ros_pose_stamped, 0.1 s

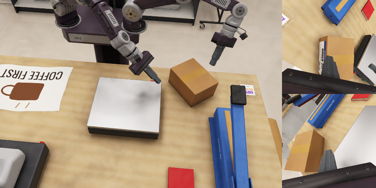R 420 338 135, 22 69 -69, 73 -59 -35, 0. L 300 603 162, 41 -25 -88, 38 -83 41, 0. Camera 1172 304 1003, -61 -4 -79, -9 100 2
right_pose: {position: {x: 0.4199, y: 0.3381, z: 0.1346}, orientation: {x: -0.854, y: -0.338, z: -0.250, w: 0.305}}
right_gripper: {position: 0.0000}
left_pose: {position: {x: 0.2998, y: 0.6033, z: 0.1625}, orientation: {x: 0.941, y: 0.232, z: 0.174, w: 0.175}}
left_gripper: {position: 0.0000}

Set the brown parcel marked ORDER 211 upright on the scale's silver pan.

right_pose: {position: {x: 0.4062, y: 0.3790, z: 0.1336}, orientation: {x: -0.839, y: -0.357, z: -0.258, w: 0.319}}
left_pose: {position: {x: 0.2714, y: 0.6228, z: 0.1474}, orientation: {x: 0.934, y: 0.264, z: 0.178, w: 0.162}}
